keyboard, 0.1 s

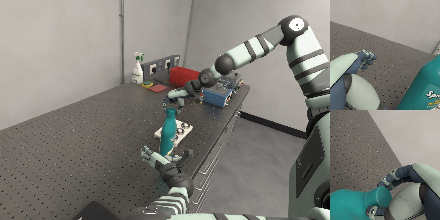R 62 376 680, -11 99 5, -94 -12 33, 32, tips 13 17 104, 20 60 105, 5 62 105, -8 35 48. L 40 479 547, 25 33 91, 96 1 -27, 81, tips 13 31 89, 18 -110 90, 3 -111 91, -11 -111 88. Camera 620, 5 48 88, 100 -9 0

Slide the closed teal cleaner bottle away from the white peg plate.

R> r2 x15
